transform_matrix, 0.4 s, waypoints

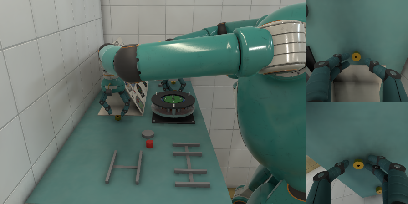R 477 -244 20, -4 -20 -98, 100 -5 -3, 41, tips 0 -28 146, 12 34 146, -12 27 147. L 573 124 41, 0 -10 -100, 93 36 -4, 35, tips 0 27 145, 12 -25 147, -12 -26 146. Base. Camera 41 829 452, 43 -81 -39, -89 -46 0
right matrix: 0.046 0.998 -0.042 0.477 0.977 -0.053 -0.204 -0.244 -0.206 -0.032 -0.978 0.020; gripper: 0.041; thumb: 0.000 -0.028 0.146; index: 0.012 0.034 0.146; middle: -0.012 0.027 0.147
left matrix: -0.366 0.931 -0.003 0.573 0.926 0.364 -0.098 0.124 -0.090 -0.038 -0.995 0.041; gripper: 0.035; thumb: 0.000 0.027 0.145; index: 0.012 -0.025 0.147; middle: -0.012 -0.026 0.146
base: 0.000 0.000 0.000

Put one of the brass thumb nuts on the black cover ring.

right matrix: 0.048 0.998 -0.030 0.477 0.984 -0.052 -0.170 -0.246 -0.171 -0.022 -0.985 0.020; gripper: 0.044; thumb: 0.000 -0.027 0.145; index: 0.012 0.042 0.148; middle: -0.012 0.026 0.146
left matrix: -0.354 0.935 -0.004 0.574 0.931 0.352 -0.095 0.124 -0.088 -0.037 -0.995 0.041; gripper: 0.036; thumb: 0.000 0.027 0.146; index: 0.012 -0.026 0.146; middle: -0.012 -0.026 0.147
